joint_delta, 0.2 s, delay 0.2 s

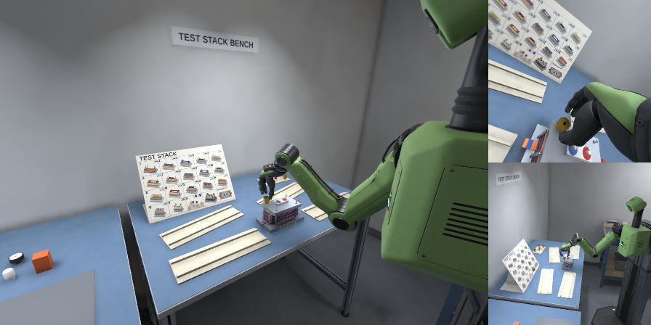R joints 22 22 117 -109 34, 520 -309 136, 0 -1 -100, 80 -59 0, 38, tips 15 20 124, 23 73 126, 6 72 125, -10 41 65. Torso joints 700. Base. Camera 179 460 559, 48 -81 -32, -86 -51 1

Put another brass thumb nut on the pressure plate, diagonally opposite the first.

R519501507473498501t500500500i500500500m500500500r500500500 B500500500
